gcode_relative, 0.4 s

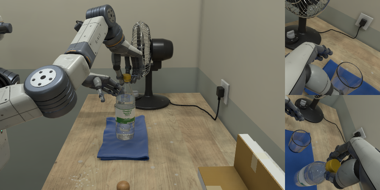R 452 164 1124, 4 1 -100, 58 81 3, 17, tips 16 30 124, 22 62 126, 4 62 126, -12 56 122, -28 57 109. L 396 356 1005, 60 -54 -59, -68 -74 0, 96, tips 15 10 124, 22 -104 125, 4 -104 125, -13 -105 122, -28 -104 103. Camera 479 -645 1351, 3 94 -33, 100 -3 0

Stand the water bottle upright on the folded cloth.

T1 G91 G1 X-7.8 Y14.9 Z-21.0 A0.3 B0.0 C0.5 S2.5
T2 G91 G1 X0.2 Y0.4 Z1.0
